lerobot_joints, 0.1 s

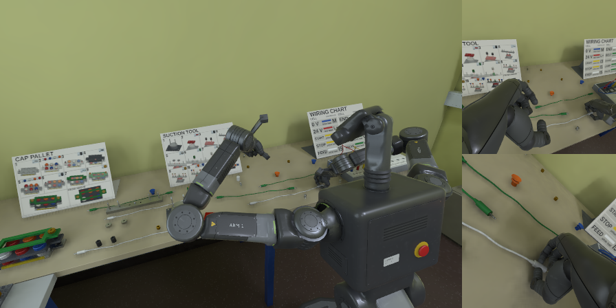R joints 116 46 -112 129 -130 73 -86, 478 -145 776, 0 0 -100, 100 -1 0, 1, tips 18 35 106, 19 57 107, 7 44 64, -10 41 57, -22 41 52. L joints 129 77 -74 125 107 -68 70, 420 191 1068, 0 -65 -76, -100 0 0, 18, tips 17 -24 106, 17 -71 108, 7 -43 75, -10 -40 66, -21 -39 59. Torso joints 143. Base. Camera -324 523 1496, 86 -22 -46, -28 -96 -6
{"right_j1.pos": 115.8, "right_j2.pos": 45.9, "right_j3.pos": -112.5, "right_j4.pos": 129.4, "right_j5.pos": -130.2, "right_j6.pos": 72.8, "right_j7.pos": -86.3, "right_grip.pos": 1, "right_thumb_x.pos": 17.6, "right_thumb_y.pos": 34.5, "right_thumb_z.pos": 105.9, "right_index_x.pos": 18.6, "right_index_y.pos": 56.7, "right_index_z.pos": 107.2, "right_middle_x.pos": 6.6, "right_middle_y.pos": 44.2, "right_middle_z.pos": 63.9, "right_ring_x.pos": -9.6, "right_ring_y.pos": 40.7, "right_ring_z.pos": 57.1, "right_little_x.pos": -21.5, "right_little_y.pos": 40.8, "right_little_z.pos": 51.6, "left_j1.pos": 129.0, "left_j2.pos": 76.6, "left_j3.pos": -74.4, "left_j4.pos": 124.9, "left_j5.pos": 106.9, "left_j6.pos": -67.6, "left_j7.pos": 70.3, "left_grip.pos": 19, "left_thumb_x.pos": 16.6, "left_thumb_y.pos": -23.6, "left_thumb_z.pos": 106.4, "left_index_x.pos": 16.8, "left_index_y.pos": -70.5, "left_index_z.pos": 107.8, "left_middle_x.pos": 6.6, "left_middle_y.pos": -43.1, "left_middle_z.pos": 74.6, "left_ring_x.pos": -9.7, "left_ring_y.pos": -40.4, "left_ring_z.pos": 65.9, "left_little_x.pos": -21.4, "left_little_y.pos": -39.1, "left_little_z.pos": 59.5, "t1.pos": 143.2, "forward.pos": 0.0, "left.pos": 0.0, "turn_left.pos": 0.0}

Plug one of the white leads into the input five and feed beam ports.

{"right_j1.pos": 116.1, "right_j2.pos": 46.0, "right_j3.pos": -112.3, "right_j4.pos": 129.5, "right_j5.pos": -129.6, "right_j6.pos": 72.9, "right_j7.pos": -86.5, "right_grip.pos": 0, "right_thumb_x.pos": 18.0, "right_thumb_y.pos": 38.5, "right_thumb_z.pos": 104.2, "right_index_x.pos": 19.1, "right_index_y.pos": 54.0, "right_index_z.pos": 106.2, "right_middle_x.pos": 6.6, "right_middle_y.pos": 45.2, "right_middle_z.pos": 62.9, "right_ring_x.pos": -10.6, "right_ring_y.pos": 41.7, "right_ring_z.pos": 56.1, "right_little_x.pos": -21.2, "right_little_y.pos": 41.0, "right_little_z.pos": 51.2, "left_j1.pos": 128.8, "left_j2.pos": 75.8, "left_j3.pos": -74.6, "left_j4.pos": 124.6, "left_j5.pos": 106.3, "left_j6.pos": -67.4, "left_j7.pos": 70.7, "left_grip.pos": 19, "left_thumb_x.pos": 16.5, "left_thumb_y.pos": -23.5, "left_thumb_z.pos": 106.4, "left_index_x.pos": 16.7, "left_index_y.pos": -71.0, "left_index_z.pos": 107.7, "left_middle_x.pos": 6.6, "left_middle_y.pos": -43.1, "left_middle_z.pos": 74.7, "left_ring_x.pos": -9.8, "left_ring_y.pos": -40.3, "left_ring_z.pos": 65.9, "left_little_x.pos": -21.3, "left_little_y.pos": -39.1, "left_little_z.pos": 59.0, "t1.pos": 143.1, "forward.pos": 0.0, "left.pos": -0.2, "turn_left.pos": 0.0}
